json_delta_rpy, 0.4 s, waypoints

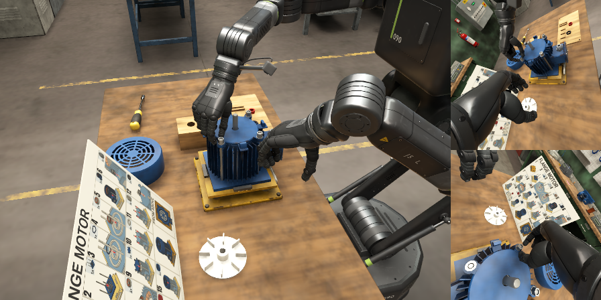R 612 103 199, 0 0 -100, 71 71 0, 7, tips 15 32 124, 16 63 125, 7 44 74, -10 40 66, -21 39 59. L 497 289 243, 0 0 -100, -57 82 0, 59, tips 15 -10 125, 21 -84 126, 4 -84 125, -13 -85 122, -28 -87 109. Base. Camera 720 756 702, -15 -76 -64, -98 20 -1

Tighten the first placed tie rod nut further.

{"right": {"position": {"x": -12.9, "y": -2.3, "z": -0.3}, "rotation": {"roll": 0.0, "pitch": 0.0, "yaw": 0.1}, "grip": 0.00, "thumb": {"thumb_x": 0.0, "thumb_y": 3.3, "thumb_z": -0.9}, "index": {"index_x": 0.1, "index_y": -3.3, "index_z": -0.9}, "middle": {"middle_x": 0.0, "middle_y": -0.5, "middle_z": -0.6}, "ring": {"ring_x": 0.1, "ring_y": 0.0, "ring_z": -0.6}, "little": {"little_x": 0.1, "little_y": 0.4, "little_z": -1.5}}, "left": {"position": {"x": 0.0, "y": -1.0, "z": 0.3}, "thumb": {"thumb_x": 0.1, "thumb_y": 0.3, "thumb_z": 0.0}, "middle": {"middle_x": 0.4, "middle_y": 0.0, "middle_z": 0.0}, "ring": {"ring_x": -0.1, "ring_y": -0.1, "ring_z": 0.0}}}
